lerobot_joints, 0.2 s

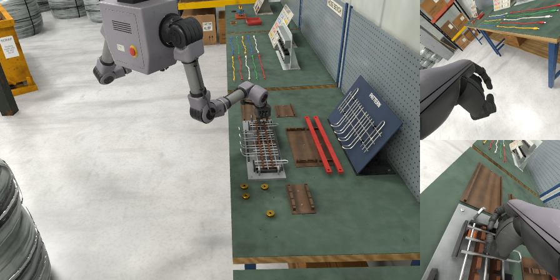R joints 3 0 90 16 -64 -30, 476 -231 28, -6 -3 -100, 89 44 -7, 1, tips 16 35 108, 22 58 110, 5 44 74, -11 40 66, -27 38 59. L joints -11 34 119 8 -77 46, 420 439 192, 0 0 -100, -86 -50 0, 2, tips 15 -34 108, 22 -59 109, 5 -43 74, -11 -40 66, -27 -38 60. Torso joints 637. Base. Camera -847 -1232 955, 59 62 -52, 69 -72 -7
{"right_j1.pos": 3.3, "right_j2.pos": 0.2, "right_j3.pos": 90.2, "right_j4.pos": 15.6, "right_j5.pos": -64.0, "right_j6.pos": -29.5, "right_grip.pos": 1, "right_thumb_x.pos": 15.6, "right_thumb_y.pos": 34.7, "right_thumb_z.pos": 108.3, "right_index_x.pos": 21.9, "right_index_y.pos": 58.3, "right_index_z.pos": 110.0, "right_middle_x.pos": 5.0, "right_middle_y.pos": 43.6, "right_middle_z.pos": 74.0, "right_ring_x.pos": -11.3, "right_ring_y.pos": 40.0, "right_ring_z.pos": 65.7, "right_little_x.pos": -27.1, "right_little_y.pos": 37.7, "right_little_z.pos": 59.2, "left_j1.pos": -11.3, "left_j2.pos": 33.8, "left_j3.pos": 119.4, "left_j4.pos": 7.6, "left_j5.pos": -77.4, "left_j6.pos": 46.3, "left_grip.pos": 2, "left_thumb_x.pos": 15.1, "left_thumb_y.pos": -34.3, "left_thumb_z.pos": 108.0, "left_index_x.pos": 21.9, "left_index_y.pos": -58.8, "left_index_z.pos": 109.2, "left_middle_x.pos": 5.0, "left_middle_y.pos": -43.2, "left_middle_z.pos": 74.0, "left_ring_x.pos": -11.3, "left_ring_y.pos": -40.1, "left_ring_z.pos": 65.7, "left_little_x.pos": -27.0, "left_little_y.pos": -37.6, "left_little_z.pos": 59.5, "t1.pos": 637.3, "forward.pos": 0.0, "left.pos": 0.0, "turn_left.pos": 0.0}

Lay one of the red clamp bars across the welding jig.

{"right_j1.pos": 3.2, "right_j2.pos": 0.1, "right_j3.pos": 91.3, "right_j4.pos": 15.4, "right_j5.pos": -65.0, "right_j6.pos": -29.2, "right_grip.pos": 1, "right_thumb_x.pos": 15.0, "right_thumb_y.pos": 34.7, "right_thumb_z.pos": 108.3, "right_index_x.pos": 21.5, "right_index_y.pos": 58.5, "right_index_z.pos": 110.0, "right_middle_x.pos": 5.0, "right_middle_y.pos": 43.6, "right_middle_z.pos": 74.4, "right_ring_x.pos": -11.3, "right_ring_y.pos": 39.9, "right_ring_z.pos": 66.1, "right_little_x.pos": -27.1, "right_little_y.pos": 37.7, "right_little_z.pos": 59.6, "left_j1.pos": -11.3, "left_j2.pos": 33.8, "left_j3.pos": 119.4, "left_j4.pos": 7.6, "left_j5.pos": -77.4, "left_j6.pos": 46.3, "left_grip.pos": 2, "left_thumb_x.pos": 15.2, "left_thumb_y.pos": -33.5, "left_thumb_z.pos": 108.0, "left_index_x.pos": 21.6, "left_index_y.pos": -58.9, "left_index_z.pos": 109.1, "left_middle_x.pos": 5.0, "left_middle_y.pos": -43.3, "left_middle_z.pos": 73.6, "left_ring_x.pos": -11.5, "left_ring_y.pos": -40.5, "left_ring_z.pos": 65.3, "left_little_x.pos": -27.0, "left_little_y.pos": -37.5, "left_little_z.pos": 59.6, "t1.pos": 637.4, "forward.pos": -0.1, "left.pos": -0.2, "turn_left.pos": 0.0}
